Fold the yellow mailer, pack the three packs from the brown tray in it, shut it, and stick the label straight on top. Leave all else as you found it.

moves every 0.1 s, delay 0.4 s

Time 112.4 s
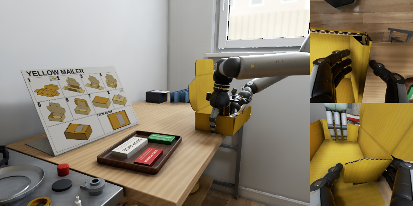C511 R581569510425525439434474571089t500446645i523553646m500553647r477552647e696505544 L562567460492600504445499417038t500526644i523467646m500470646r477471647e632502408

Lt500493498i500505499m500508498r500509498
Lt500493498i500506499m500509498r500510498
Lt500494498i500506499m500509498r500511498
Lt500494498i500506499m500510498r500511497
Lt500493498i500506499m500510498r500512497
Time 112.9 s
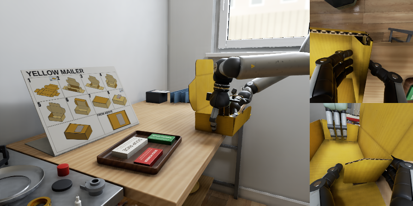C511 R581569510424525440435474571090t500446645i523553646m500553647r477552647e696505544 L562567460492600504445499417026t500518642i523473646m500474646r477475647e632502408

Lt500492498i500506499m500510498
Lt500491497i500507499m500510498r500512497
Lt500490497i500507499m500511498r500512497
Lt500489496i500507499r500513497
Ri500500501 Lt500488495i500508498m500512497r500514496
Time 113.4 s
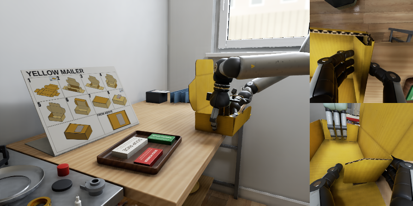C511 R581569510424525440435474571090t500446645i523553646m500553647r477552647e696505544 L562567460492600504445499417020t500514642i523476646m500477646r477478647e632502409

Lt500487494i500508498m500512496r500514496
Lt500487494i500508498m500512496r500514496
Ri500499500 Lt500486494i500508498m500512497r500514496
Lt500486493m500511497
Ri500498500 Lt500485493i500506498m500510497r500513496
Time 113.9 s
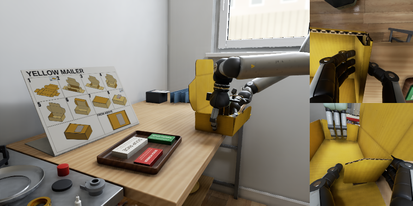C511 R581569510424525440435474571090t500446645i523553647m500553647r477552647e696505544 L562567460492600504445499417014t500512642i523479646m500480646r477481647e632502408

Lt500485493i500507498m500509497
Ri500498500 Lt500484492r500511496
Lt500483491i500507498m500510497r500512496
Lt500482490m500511496r500513495
Rt500491500 Lt500481490i500508497r500514495
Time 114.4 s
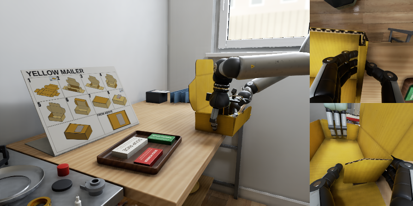C511 R581569510425525440434474571090t500446645i523553647m500553647r477552647e696505544 L561567459492600504445499417004t500508641i523486644m500486645r477487646e632502408

Lt500480489m500512496
hold
Lt500479487i500509496m500512495r500515494
hold
Ri500499500 Lt500477486i500510496m500513494r500516493
Rt500491498i500499499
Lt500476485i500511496m500514494r500517493
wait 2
L501502502496500502500
Ri500500501 L501505502493500504500
L501508501492500505500
L501511501492500505500
L501513500492500505500
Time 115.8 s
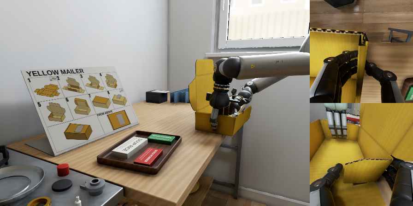C511 R581569510425526439434474571089t500446645i523552646m500553647r477552647e696505544 L561567459491600502445497417003t500508642i523487645m500487646r477487646e632501408

L501516499492499504500i500511496m500516494r500518493
R506518504 L500516499494499502500
hold
hold
Rt500490499
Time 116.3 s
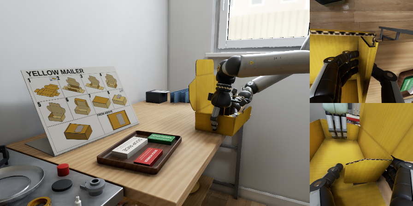C511 R581569510424525440435473571089t500447645i523554646m500553647r477552647e695505544 L562567460481598489446481418004t500509642i523488644m500488645r477488646e629500405

Ri500498501
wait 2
Rt500489498i500497500 L499517498497500500500
L498519498494500502500
Ri500497500 L497520499492499504500
R506518504 L496520498491499504500
R506519504 L496520498492499503500
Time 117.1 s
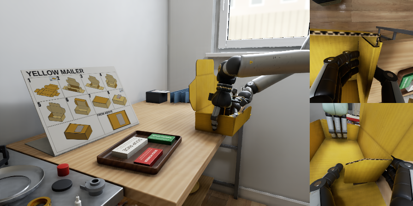C511 R581569510424525440435474571089t500447645i523554647m500553647r477552647e695505543 L562568460480597487446478419004t500510642i523488643m500489645r477489645e628500405

L495519497
Rt500488498
R506520504i500498500
L494519495
Rt500487498
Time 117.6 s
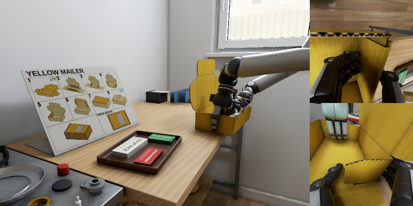C511 R581569510424525440435473571088t500447645i523553647m500553647r477552647e695505543 L562568461473594477448466422005t500513643i523490642m500491643r477491644e625498406

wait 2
L496513495504500495500t500484493i500504499m500506498r500507498
L496506495509499491500t500500499i500501500m500501500r500501500
Rt500486498 L497501495511499490500t500501500i500499500m500499500r500499500
R507519504i500499500 L498496495511499491500t500501500
R507518504i500501500 L499496496507499494500t500501500i500499500m500499500
R508517504 L499498497r500500499
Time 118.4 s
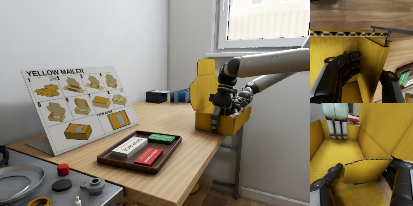C511 R581569510424525440435474571089t500447645i523552647m500553647r477552647e695505543 L562568461479597484446475419005t500513643i523490643m500490644r477491644e628499406

Lt500505501i500496500m500496500r500496500
R508516503t500489498i500501500 L499498498500500500500t500510501i500487502m500489501r500488500
L499489498502500497500t500514502i500480503m500482502r500481501
L499480499504500495500t500516501i500481502m500480501r500479500
L499476499504500494500t500516501i500485501m500485501r500485501
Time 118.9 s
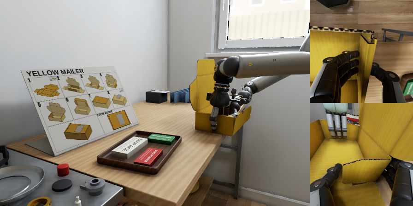C511 R581569511425525439434475571091t500445645i523552647m500553647r477552647e696505544 L561567460488599495445489417011t500515643i523486643m500486644r477487645e631501408

Rt500490499 L499476498504500494500t500515501i500488501m500489501r500489501
L497476497503500495500t500514500i500489501m500490501r500491501
L495478495501500497500t500513500i500489500m500489500r500490500
L493483491501500497500t500510500i500492500r500492500
L491488487501500497500i500496500
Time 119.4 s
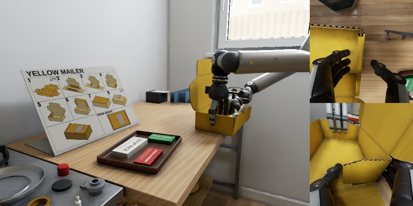C511 R581568511424526440435474571091t500445645i523552647m500553647r477552647e696505544 L561557459496600501445499417054t500535645i523463646m500464646r477463646e634500418

L488494484501500497500i500499500
Rt500490499 L486498483501500498500
L491503488m500499500r500499500
Rt500491499 L498504495
Rt500491498 L501503499
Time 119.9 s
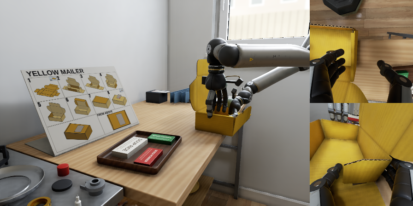C511 R581568511424526440435474571090t500445645i523552647m500553647r477552647e696505544 L557549453503600505445505417077t500548645i523452647m500453646r477453647e631497425

hold
hold
hold
L500501501
L500506502
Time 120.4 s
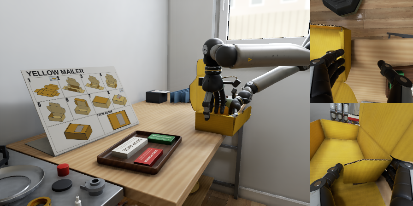C511 R581569510425526440434474571090t500446645i523552647m500553647r477552647e696505544 L554550450503600505445506417078t500549645i523452647m500453646r477453647e629496423

L499511502
L500515501
L501520501
Rt500490499 L501519501
R506518504 L502518501497499500500i500503502
R506519504 Li500504502m500503502r500503502
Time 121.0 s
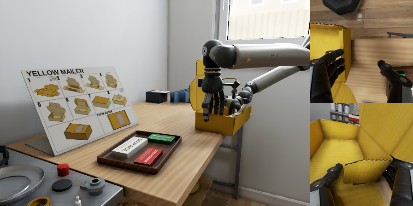C511 R581568510424526440435473571089t500446645i523553647m500553647r477552647e696505544 L554552450503600506444507417080t500549645i523450646m500451646r477451646e628496420

hold
Li500504502
Ri500498500 Li500504503r500503502
Rt500489499 Lm500502503
Li500505503
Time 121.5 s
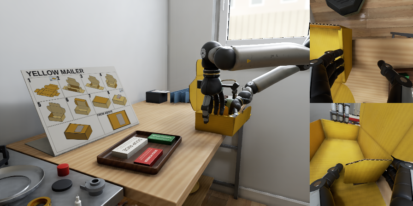C511 R581569510424525440435473571089t500447645i523554646m500553647r477552647e695504544 L554552450506599510444511418079t500548645i523451646m500451645r477451646e626495421

Li500505502m500502502
Rt500488499 Lm500502502
hold
Ri500498501
hold
Rt500488498 Li500505501
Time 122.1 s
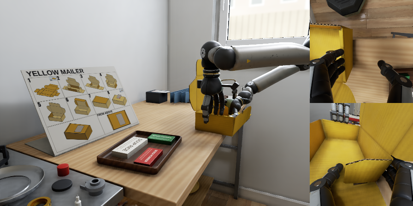C511 R581568510424525440435473571089t500447645i523553647m500553647r477552647e695505544 L554552451506599510444512418079t500549645i523452647m500453647r477453647e626495421

L501516501t500503499i500502501m500499501r500499501
Rt500488498i500497500 L501509501496499502500t500506500i500498502m500495502r500495501
L501502502497499501500t500509499i500493501m500489501r500490500
Rt500488498 L502496505498500501500t500511500i500487501m500483500r500485500
Ri500499500 L503489508t500509500i500487499m500489499r500490499
R508517503i500501500 L508491516500500501500i500493499m500495499r500495499
R508516503i500502500 L510498521499500502500m500500499
R508516503t500490498 L507506519494499507500i500500499
L503514512489499513500
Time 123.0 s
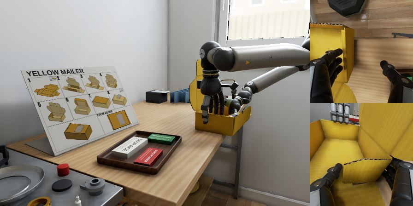C511 R581569511425525439434475571091t500445645i523551647m500553647r477552647e696505544 L554551452508599511444513418100t500558645i523443648m500441648r477441647e628495425

L503521509488500514500
Rt500490499 L503531510491500510500
Rt500490499 L502534507495500505500
L500524502
Rt500490499 L499513500500500500500
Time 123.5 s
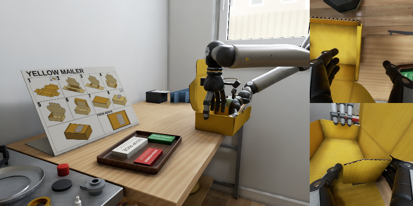C511 R581568511424526440435474571090t500445645i523553647m500553647r477552647e696505544 L557554461494600499444496417105t500562645i523439647m500439647r477439647e630499417

Rt500491499
L500501500
hold
hold
L500502500
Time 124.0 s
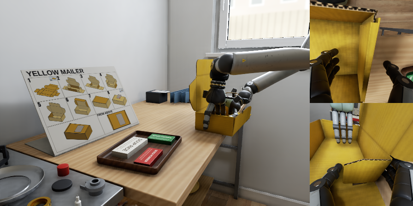C511 R581568511424526440434474571090t500445645i523553647m500553647r477552647e696505544 L558566463487599492445486418105t500562645i523439647m500439647r477439647e626497410

L500506500
L500510500
L500509500
L500510500
L501511500
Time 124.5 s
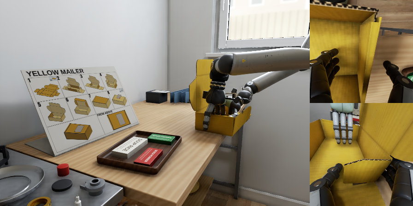C511 R581568510425526440434474571090t500446645i523553647m500553647r477552647e696505544 L558566463487599492445486418105t500562645i523439647m500439647r477439647e625497410

L501511500i500501502
L501511500
L501512500
Ri500499500
R506517504t500490498 Li500501503m500499500
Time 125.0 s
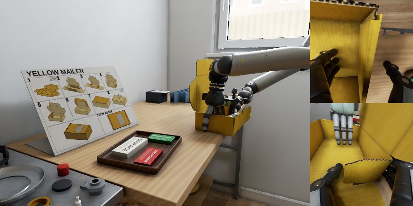C511 R581568510424526440435473571089t500446645i523553647m500553647r477552647e696505544 L558568463489599494444489418105t500562645i523439645m500440647r477439647e624496410

hold
hold
R506504505t500487498i500502500m500503500r500504500
R506493508506501498500t500482498i500507500m500506500r500507500 Li500500502
R510487515501508493500t500478497i500512499m500509500r500510500
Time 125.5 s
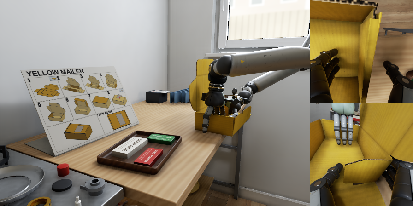C511 R581568510424526440435473571089t500446645i523553647m500553647r477552647e695505544 L558568463490599496443491418105t500562645i523439646m500440647r477439647e624496411

R514485522495514487500t500486499i500512500m500511500r500511500
R520487526498512482500t500494501i500511500m500512500r500511500 L502509499
R524486528504506479500t500498502i500508500m500510500r500510500 Li500499502
R530482518508498480500t500499502i500507500m500508500r500508500
R536479505509491482500i500504500
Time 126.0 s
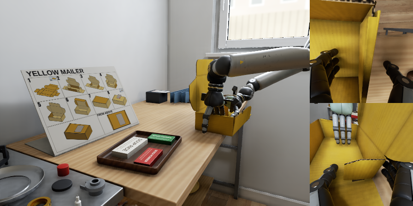C511 R584565515422533446438479576114t500429643i523562647m500560647r477561647e708506544 L558568463492600496442492419105t500562645i523440646m500439647r477439647e624496411

R541476495510487483500 L502511499
R543476490510484485500 Li500499502
R542488487515479489500
R539501484521475493500
R537504482524473495500 Li500498501
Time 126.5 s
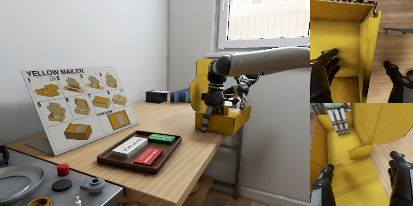C511 R601555524439563452434493575126t500424645i523574646m500574647r477574647e718498558 L558568463491599495443491418106t500562645i523440647m500439647r477439647e624496411

R536503481524472495500e478487516
R536502481524471495500e469483519
R535503482524473495500e462483516
R529504486520478496500e464489508 Li500498501
R522504489515482497500e467493502
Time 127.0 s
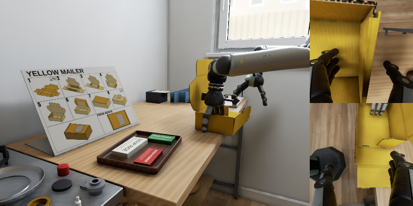C511 R623552516469587461409485538126t500424645i523574647m500574647r477574647e713490568 L558568463491600496443491418106t500562645i523440647m500439647r477439647e624496411

R519505489513484497500e462490502
R519507489513485497500e452482503
R519512490514484497500e444479498
R518518492515483497500e438478489
R504527500511488497500e452479490 Li500498501
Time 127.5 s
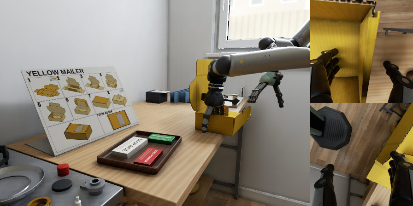C511 R640554509486598486402485491126t500424645i523574647m500574647r477574647e695483573 L558568463491600496443491418106t500562645i523439647m500439647r477439647e624496411

R485534510e478485498
R477527518e495490504
R477510521499501500500
R478500519499503500500 Li500499501
R476497517499506500500
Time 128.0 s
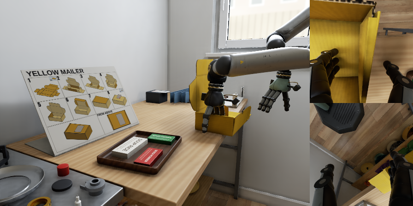C511 R645564507491599506407494464126t500424645i523574647m500574647r477574647e670472571 L557568463491600496443492418106t500562645i523439647m500439647r477439647e624496411

R472497510499508501500r500500499
R470498503499510501500
R471498495499510500500
R473497489498509499500r500502499
R475496483498503497500i500503499r500501500
